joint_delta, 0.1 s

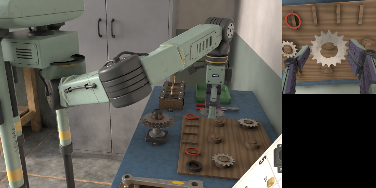R joints 40 107 -74 103 -69 100 -117, 674 122 111, 0 1 -100, -9 100 1, 75. Torso joints 572. Base. Camera 733 -738 459, -31 89 -34, 95 32 0

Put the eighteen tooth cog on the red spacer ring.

R522508533540530515501489 B500500500
